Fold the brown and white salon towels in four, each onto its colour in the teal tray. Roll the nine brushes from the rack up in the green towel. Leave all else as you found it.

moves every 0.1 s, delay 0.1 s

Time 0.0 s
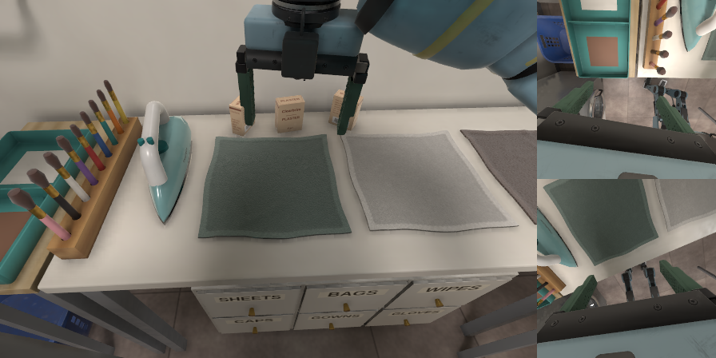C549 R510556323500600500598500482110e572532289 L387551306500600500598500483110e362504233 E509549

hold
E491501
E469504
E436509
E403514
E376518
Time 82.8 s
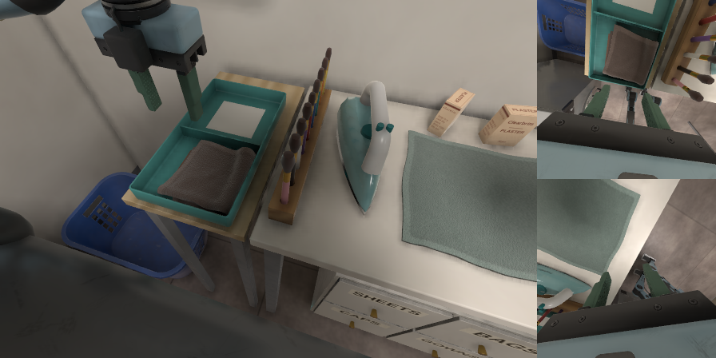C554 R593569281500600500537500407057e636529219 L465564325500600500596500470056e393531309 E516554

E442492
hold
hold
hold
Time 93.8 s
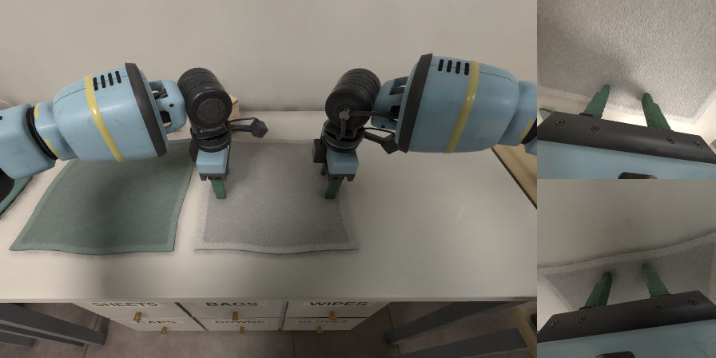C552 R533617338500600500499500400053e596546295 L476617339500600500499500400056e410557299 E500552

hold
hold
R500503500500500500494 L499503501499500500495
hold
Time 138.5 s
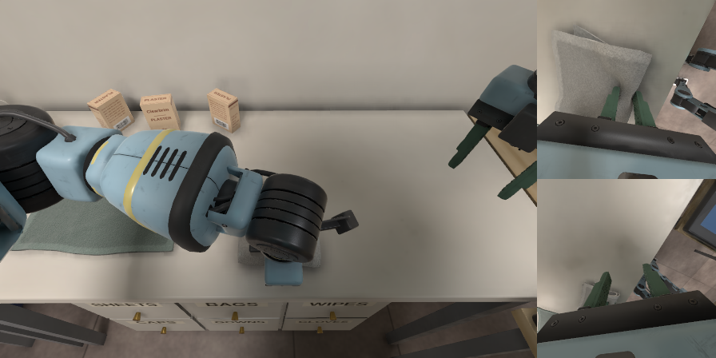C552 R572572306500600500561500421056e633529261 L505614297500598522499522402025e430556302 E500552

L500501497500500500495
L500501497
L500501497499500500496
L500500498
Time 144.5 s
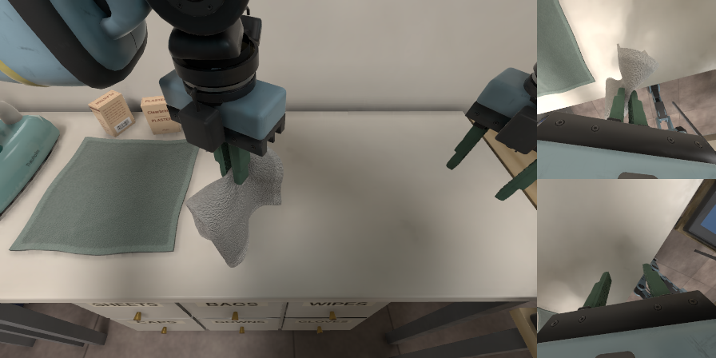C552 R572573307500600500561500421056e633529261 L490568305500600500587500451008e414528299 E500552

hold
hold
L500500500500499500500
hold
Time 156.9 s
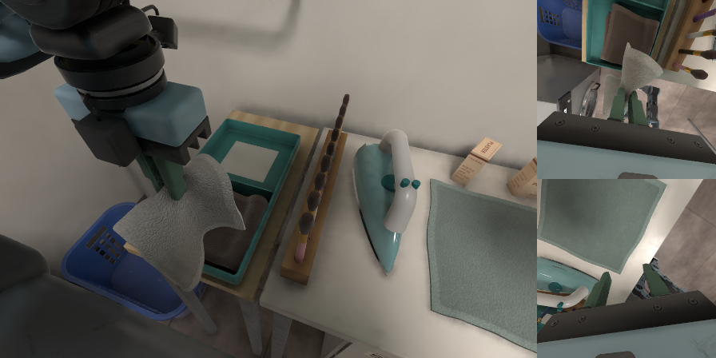C549 R593573276500600500530500405056e635530209 L472563300500600500593499464008e399527311 E520549

hold
hold
hold
hold
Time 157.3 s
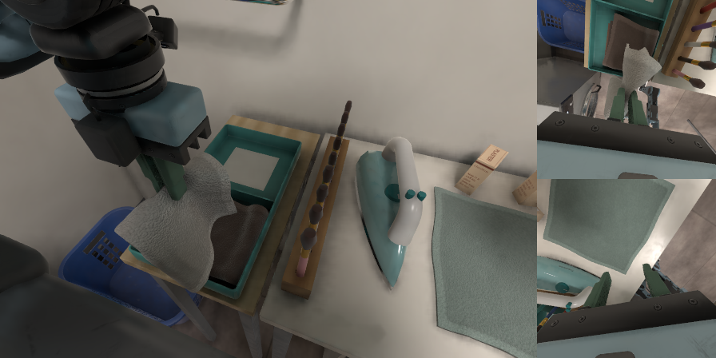C549 R593573276500600500530500405056e634530213 L472563300500600500593500464008e399527315 E520549

hold
hold
hold
hold
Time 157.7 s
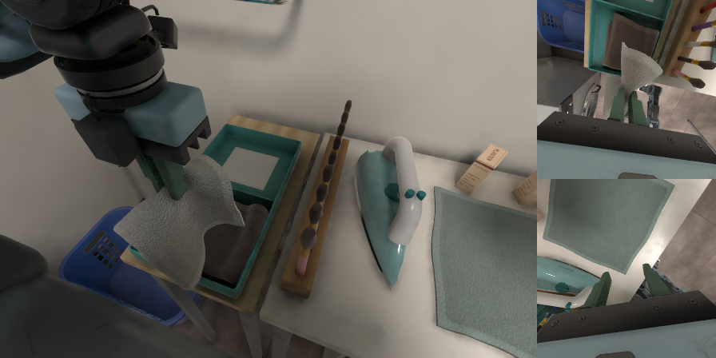C549 R593573276500600500530500405056e634530212 L472563300500600500593500464008e399527315 E520549

hold
hold
hold
hold
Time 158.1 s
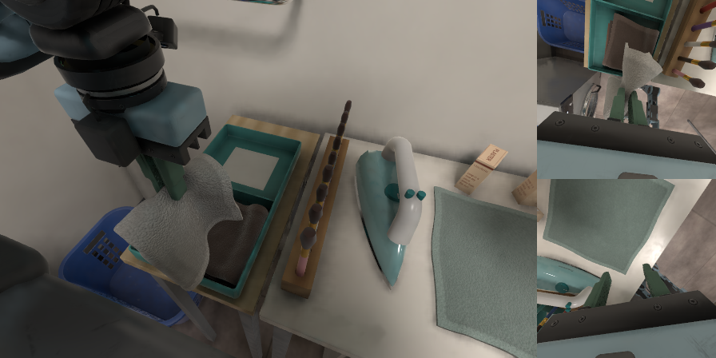C549 R593573276500600500530500405056e634530212 L472563300500600500593500464008e399527315 E520549

hold
hold
hold
hold
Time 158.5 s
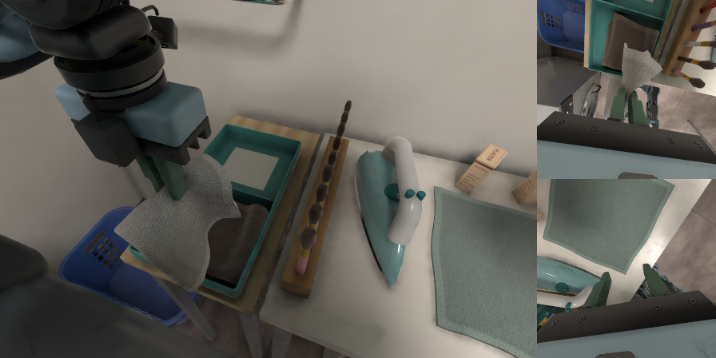C549 R593573276500600500530500405056e634530212 L472563300500600500593500464008e399527315 E520549

hold
hold
hold
hold
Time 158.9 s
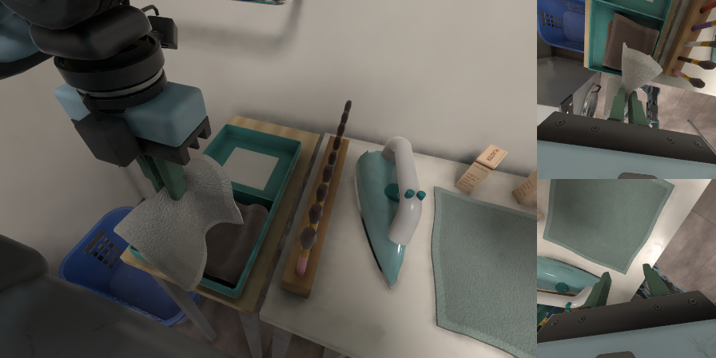C549 R593573276500600500530500405056e634530212 L472563300500600500593500464008e399527315 E520549

hold
hold
hold
hold
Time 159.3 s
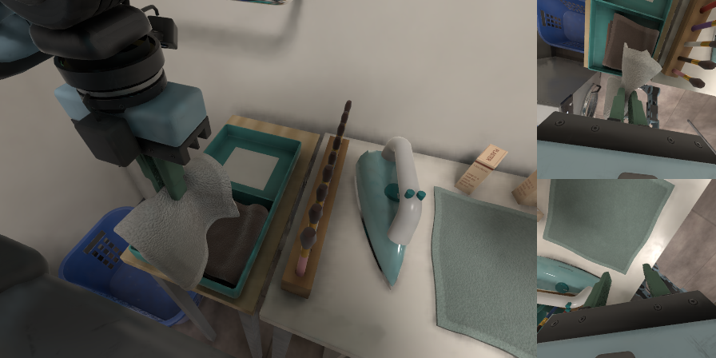C549 R593573276500600500530500405056e634530212 L472563300500600500593500464008e399527315 E520549

hold
hold
hold
hold
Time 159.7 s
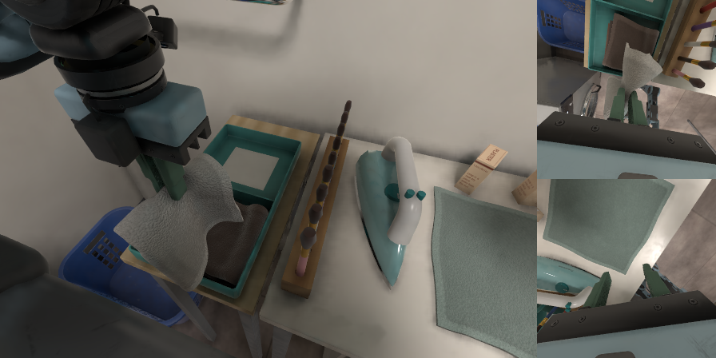C549 R593573276500600500530500405056e634530212 L472563300500600500593500464008e399527315 E520549

hold
hold
hold
hold
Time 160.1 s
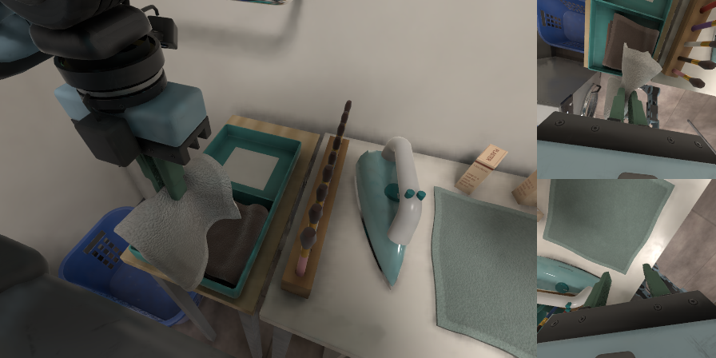C549 R593573276500600500530500405056e634530212 L472563300500600500593500464008e399527315 E520549

hold
hold
hold
hold
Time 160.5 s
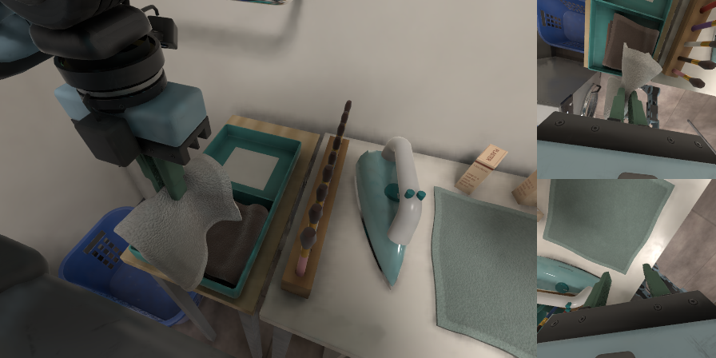C549 R593573276500600500530500405056e634530212 L472563300500600500593500464008e399527315 E520549

hold
hold
hold
hold
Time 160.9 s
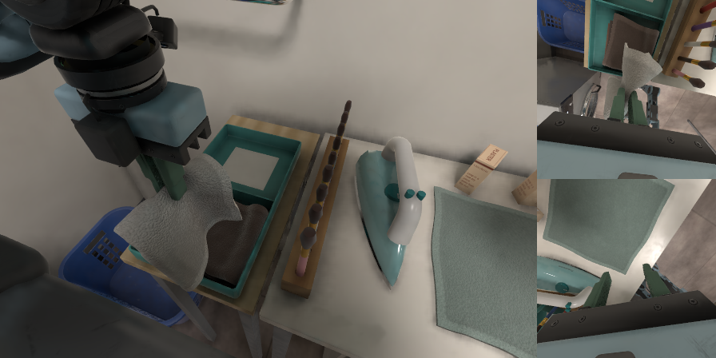C549 R593573276500600500530500405056e634530212 L472563300500600500593500464008e399527315 E520549

hold
L491500518
L481500536
L477500543
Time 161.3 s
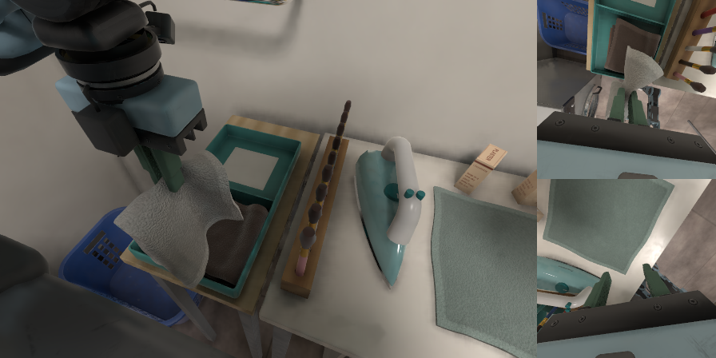C549 R593573276500600500530500405056e634530212 L470563305500600500593500464008e397528314 E520549

L478501543
L480501542
L482501541
L482501540
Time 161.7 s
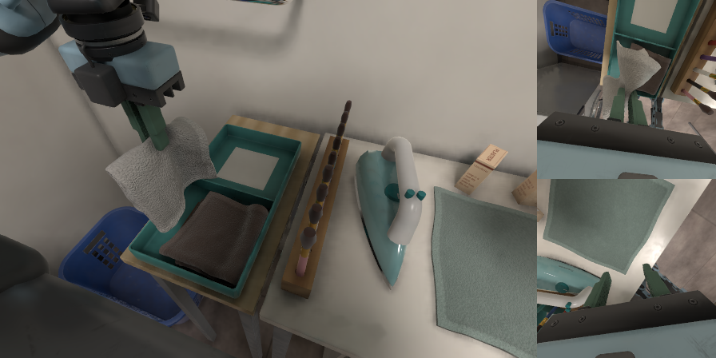C549 R593573276500600500530500405056e634530212 L461563324501600499593499464008e389533310 E520549

L483501539
L485501537e499500499
L486501536e502498501
L488501537501500501500
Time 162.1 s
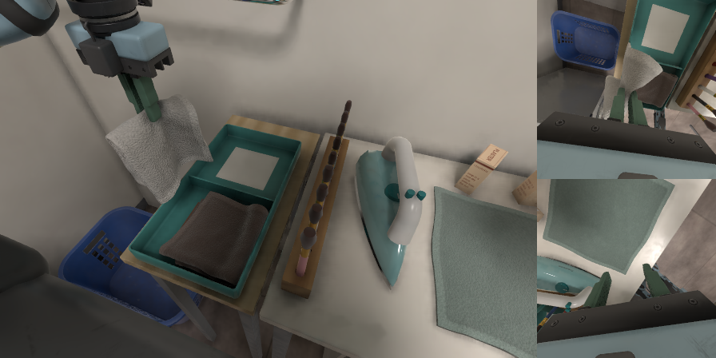C549 R593573276500600500530500405056e634530212 L454563340500600499593499464008e388535309 E520549

L489502539
L490504541
L490506542
L491507540
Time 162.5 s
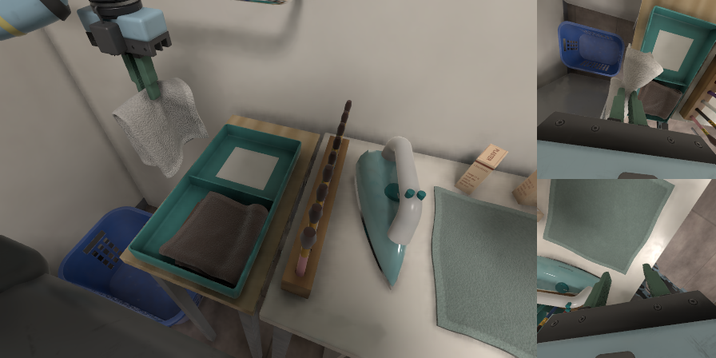C549 R593573276500600500530500405056e634530212 L449565357500600499593500464008e391535312 E520549

L492508538
L493509534
L495510530e514499507
L497511522e510499505
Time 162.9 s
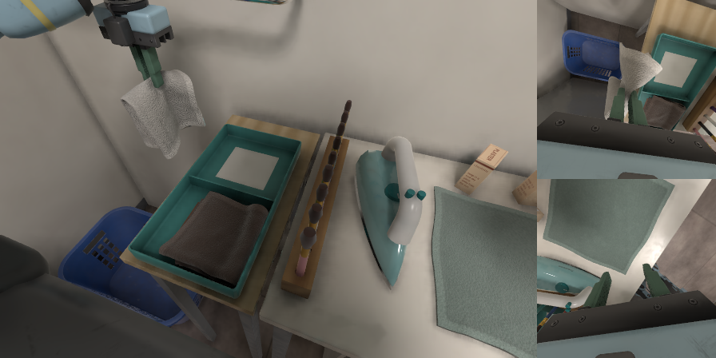C549 R593573276500600500530500405056e634530212 L445568373500600499593500464008e398536316 E520549

L498511514
L500514506
L501517502
L501521500
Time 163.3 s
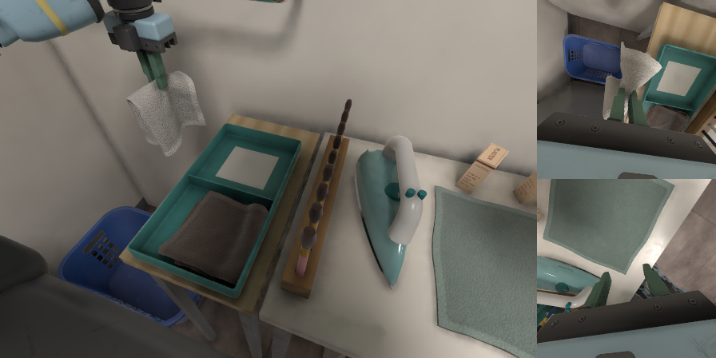C549 R593572276500600500530500405056e634530212 L445574378500600500593500464008e401536317 E520549

L501523499
L502522499
L503521499
L506517498
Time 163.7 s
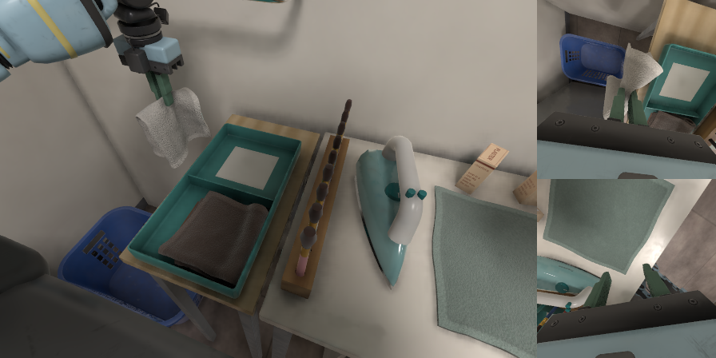C549 R593572276500600500530500405056e634530212 L446583378500600500593500464008e400540317 E520549

L511514496501500501500
L518512493501500502500
L522512491501499503500
L524511491e510501504
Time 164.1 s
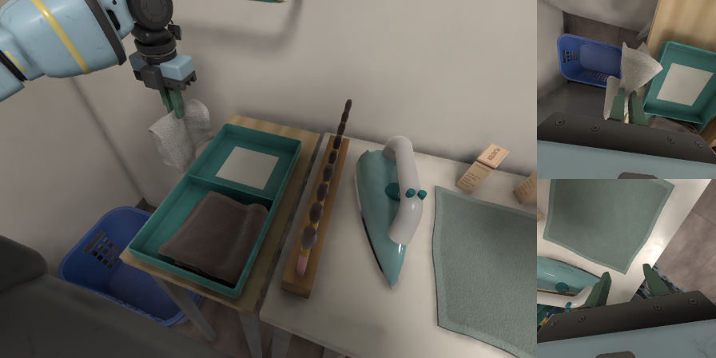C549 R593572276500600500530500405056e634530212 L451589375498600501593502463008e401543318 E520549

L524510491501500502500
L522510491501500502500
L521511492500499503500
L519509493501499502500
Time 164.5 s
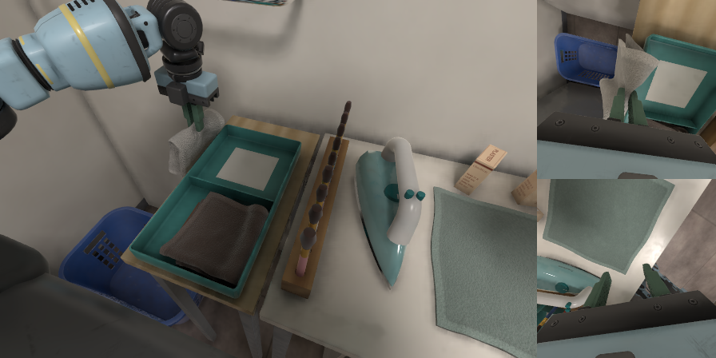C549 R593573276500600500530500405056e634530212 L461595372495600502593506464008e405545320 E520549

L519508493501500502500
L518508493501500502500
L518507494501500503500
L517507494
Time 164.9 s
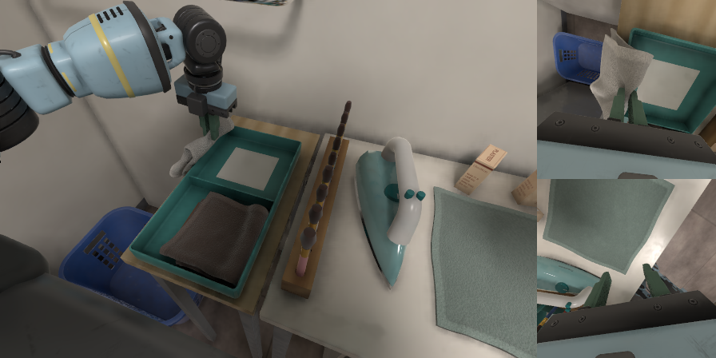C549 R593573276500600500530500405056e634530212 L469599369492600503593509464008e411547322 E520549

L517507494501500502500
L516507494e511499503
L515507494501500502500
L515506494
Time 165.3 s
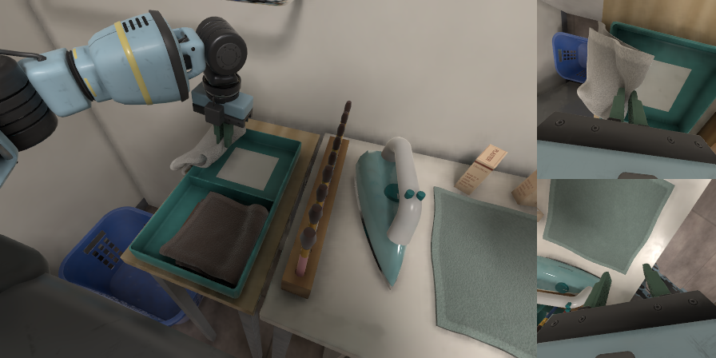C549 R593573276500600500530500405056e634530212 L476602366489599505592512464008e416548323 E520549

L514506494500499502500
L514505495501500502500
L514505495501500502500
L514505495
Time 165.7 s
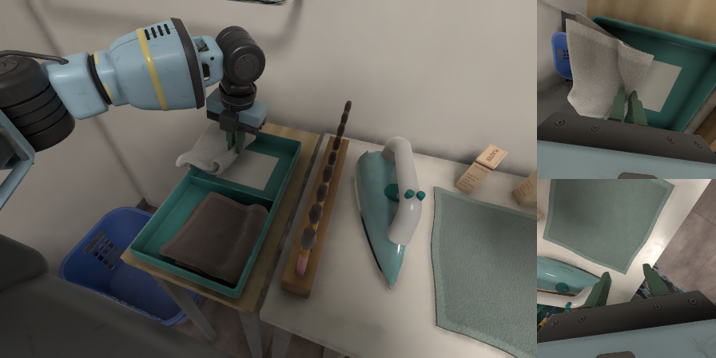C549 R593573276500600500530500405056e634530212 L483604364487599506592514464008e421549324 E520549

L514505495500500502500
L514504495
L514504494501500501500
L513504494501500501500
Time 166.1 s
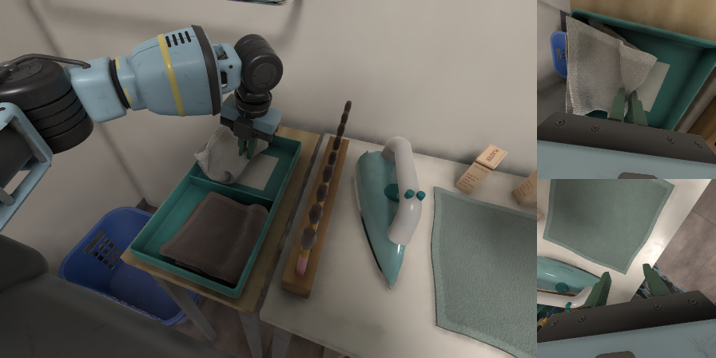C549 R593573276500600500530500405056e634530212 L489606361485599505592516464008e427550325 E520549

L513504495501500502500
L513504496
L512504495
L511503495501500501500
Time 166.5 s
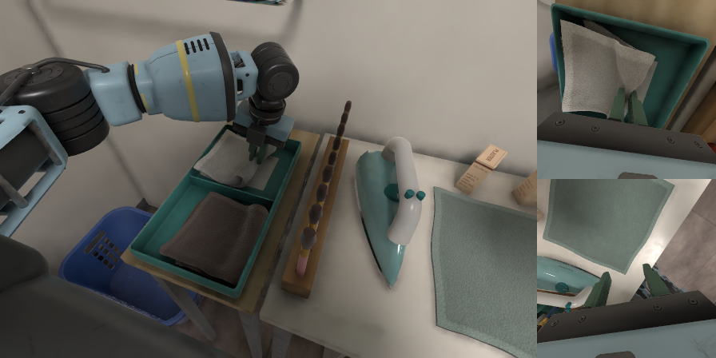C549 R593573276500600500530500405056e634530212 L495608359484598506592517464008e432551325 E520549

L511503495e511498501
L511503496500500501500
L511502496500500501500
L510502496
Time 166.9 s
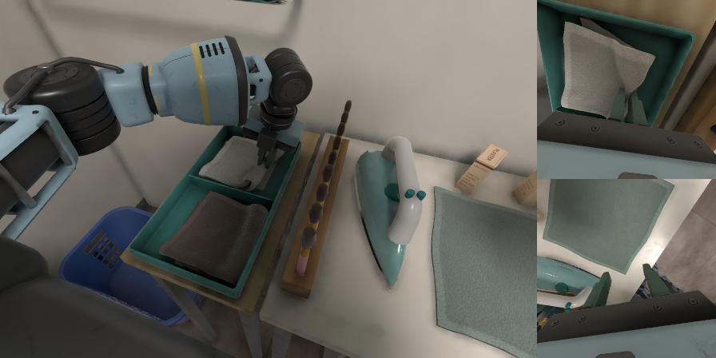C549 R593573276500600500530500405056e634530212 L499609357483598507591519464008e436551325 E520549

L509503497501500502500
L505502498
hold
hold
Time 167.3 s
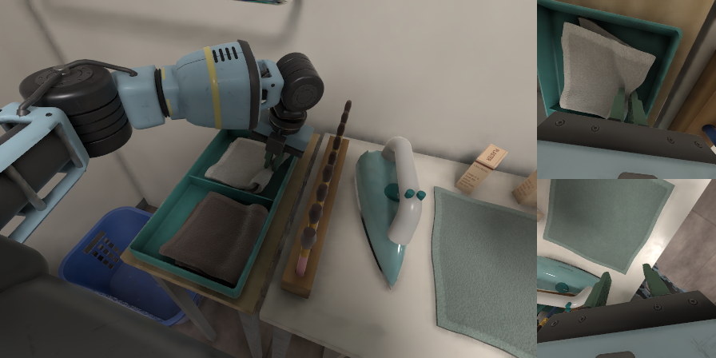C549 R593573276500600500530500405056e634530212 L502610355481598508591520464008e440551325 E520549

hold
hold
L500500500499500499514
L500500500499500498511
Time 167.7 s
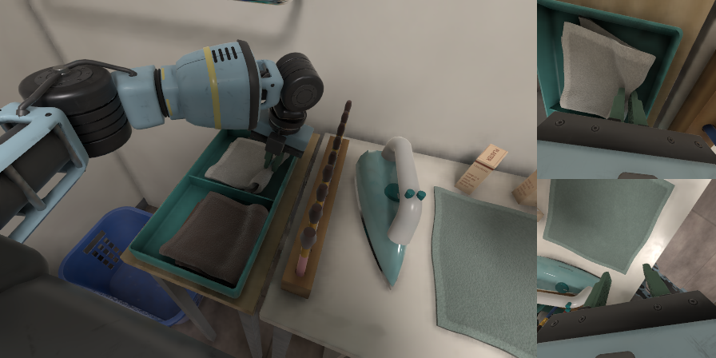C549 R593573276500600500530500405056e634530212 L502610355482598507591520464010e440551325 E520549

hold
L501499500500500499509
L501499500499500498500
L501499500499500498506
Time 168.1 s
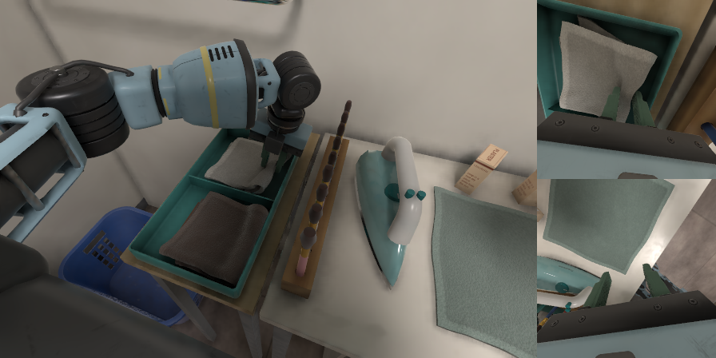C549 R593573276500600500530500405056e634530212 L503610356484599506592517464028e439552325 E520549

L502499499499500498500
L504497499499500498500
L504496499499500498500
L504495499500500497500
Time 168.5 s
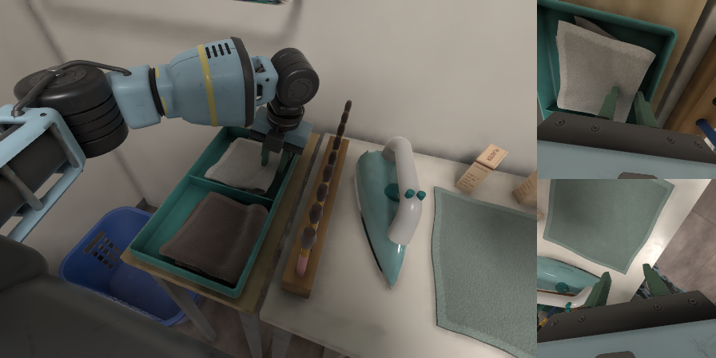C549 R593573276500600500530500405056e634530212 L504609355487599505592514464029e439552325 E520549

L503493499499500497500
L501490499499500498505
L500486500499500498500
L500483500499500497503
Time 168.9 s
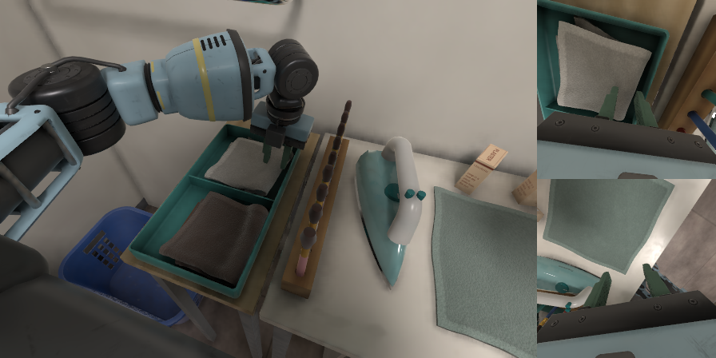C549 R593573276500600500530500405056e634530212 L505605355491600504592510463034e438551325 E520549

L500480500
L500479499499500498500
L499479498499500498500e495488500
L496480496499500498500
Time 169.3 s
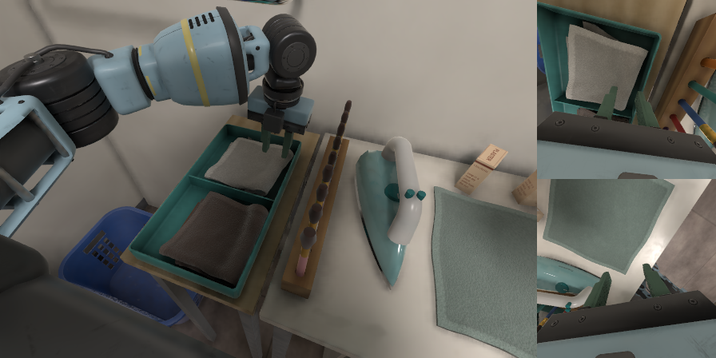C549 R593573276500600500530500405056e634530212 L505597355494600502593506463032e436548325 E520549

L492479493
L487478491499500499500
L483476488499500498500
L480476486499499498504
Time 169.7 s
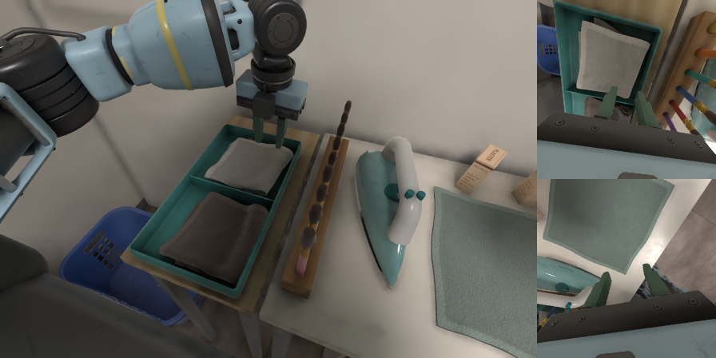C549 R593573276500600500530500405056e634530212 L500587351497600501593504463032e431544325 E520549

L477474484
L474473482499500499497
L471472480e467481491
L471473480499500499500e469477490
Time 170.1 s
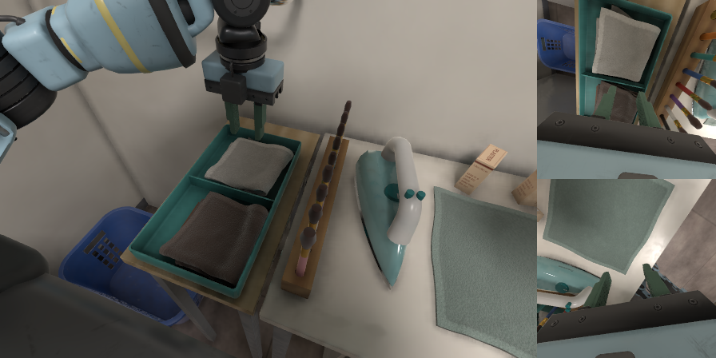C549 R593573276500600500530500405056e634530212 L490576344499600500593501464033e420540324 E520549

L482482487e480485493
hold
hold
hold
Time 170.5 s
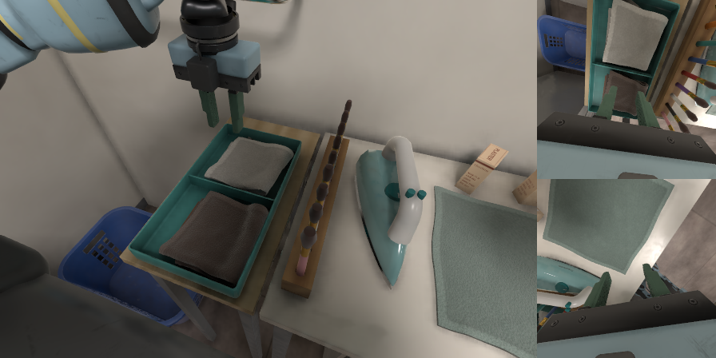C549 R593572276500600500530500405056e634530212 L483569340500600500593500464033e411533321 E520549

hold
L499500500
hold
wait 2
L497500498497494497500
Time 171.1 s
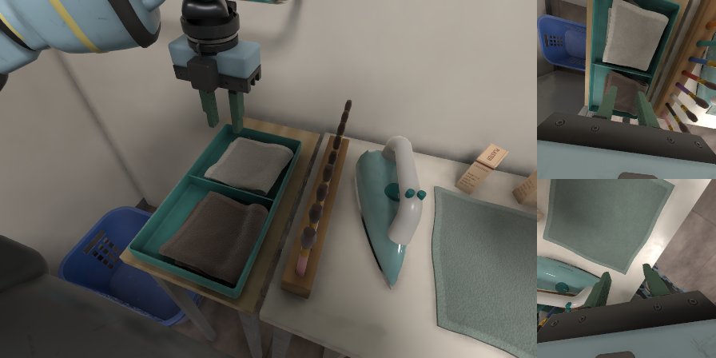C549 R593572276500600500530500405056e634530212 L483569340500600500593500464033e411533321 E520549

L493500497495487494500
L491501496494484492500
L492501496493484492504
L492501496493484493500
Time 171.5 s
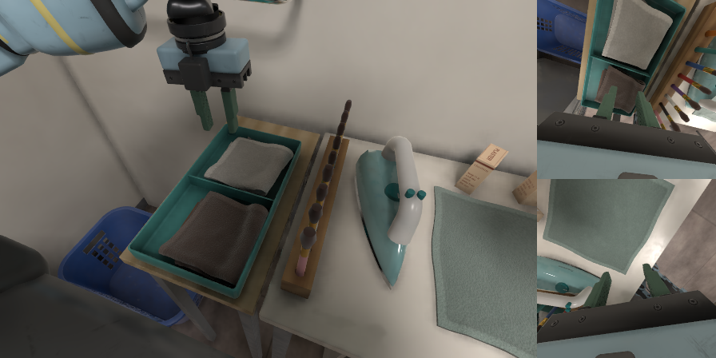C549 R593572276500600500530500405056e634530212 L481570339508600494597491479033e406535319 E520549

L491502495493485493497
L491501495494485493500
L490502495493484493500
L490502494493484493500
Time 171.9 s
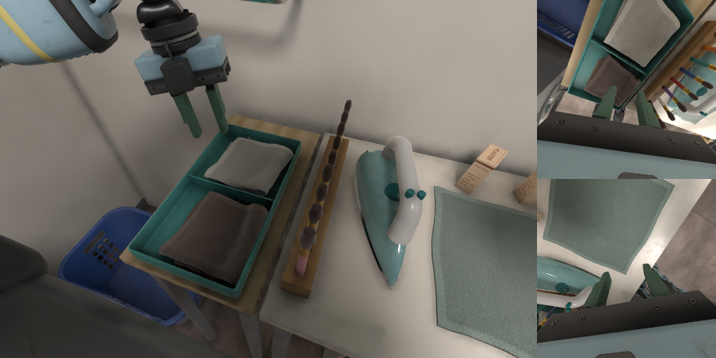C549 R593572276500600500530500405056e634530212 L477570337520597488598480503035e397538316 E520549

L490502494494484492500
L489502495494485492500
L488502495493485493504e477503483
L488503494493484493500e477501481
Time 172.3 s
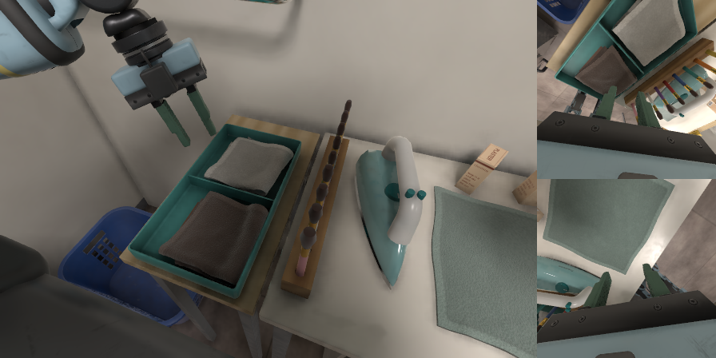C549 R593572276500600500530500405056e634530212 L473571334534593485591471529035e387541310 E520549

L488503495493484493500
L487504493490487493497
L487504492488489493500
L487505492487489493500
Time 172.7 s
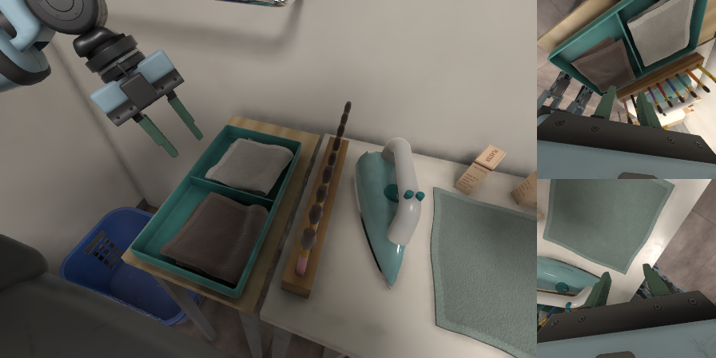C549 R593574276500600500530500405056e635530212 L467574332547586483579467552036e378544302 E520549

L487505492487488493500
L486506492487489493500
L486507491487489493500
L485508491487489493505
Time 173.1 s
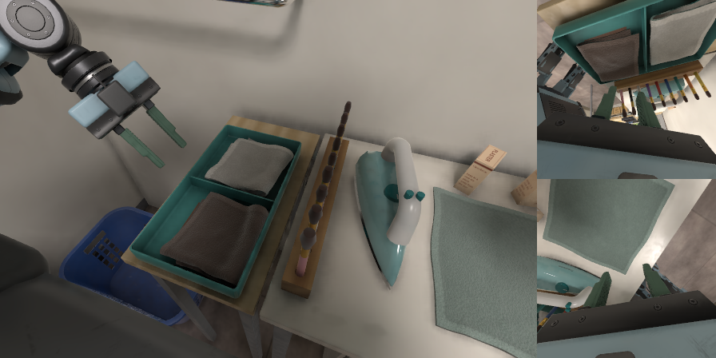C549 R593573276500600500530500405056e634530212 L462576329559577476565472570036e370546293 E520549

L484509490487489493500
L484509490487489493500
L484510490487489493500
L483510489487489493505
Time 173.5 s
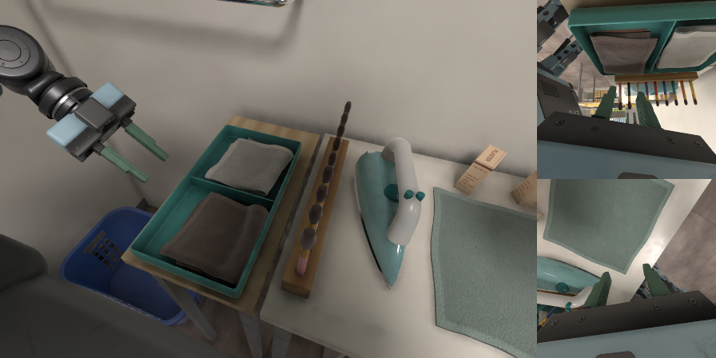C549 R593573276500600500530500405056e634530212 L455580324571565473549481585036e363546283 E520549

L482511489487489493505
L482511489487489493504e490498474
L484511490488490493497e491499477
L490506494493494496500
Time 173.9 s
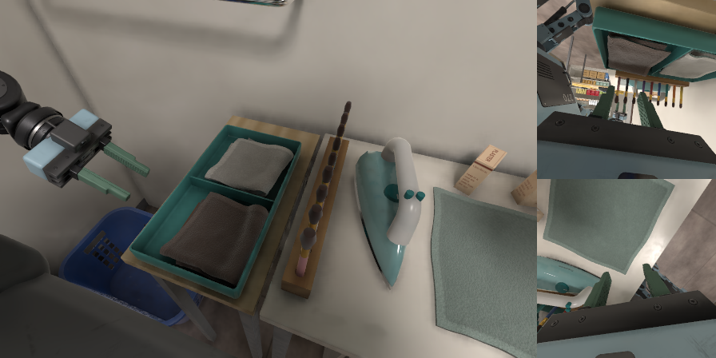C549 R593573276500600500530500405056e634530212 L447584320582552475533495594041e358543271 E520549

L497501498498498499500
hold
L500500500
L500500500500500500500
